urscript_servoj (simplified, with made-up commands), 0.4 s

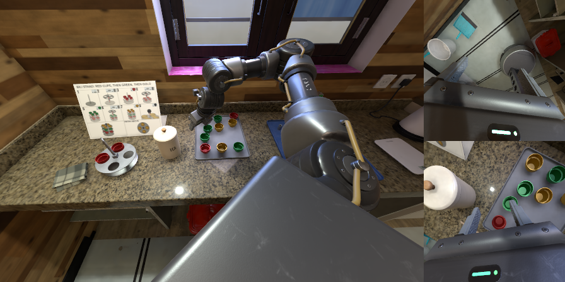R joints 107 57 -108 123 -70 -21 -28, 534 -359 163, 48 -1 -88, 3 -100 3, 64. L joints -9 125 8 133 -63 23 144, 337 458 242, 0 0 -100, 0 -100 0, 110. Torso joints 730. Base. Head -43 47. Camera 108 -55 602, 50 -47 -73, -68 -73 0
right: servoj([1.8749, 0.9934, -1.8931, 2.1513, -1.2201, -0.3595, -0.4919])
right: rq_move(106)
left: servoj([-0.1541, 2.1872, 0.1381, 2.3184, -1.0980, 0.4025, 2.5090])
left: rq_move(0)
set_torso([0.730])
set_base([0.000, 0.000, 0.0000])
set_head([-0.7517, 0.8188])

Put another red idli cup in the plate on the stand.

right: servoj([1.7711, 1.0439, -1.9822, 2.1922, -1.1307, -0.3750, -0.5631])
left: servoj([-0.1479, 2.1912, 0.1391, 2.3156, -1.1007, 0.4114, 2.5069])
set_torso([0.727])
set_base([0.000, 0.000, -0.0003])
set_head([-0.7496, 0.8198])
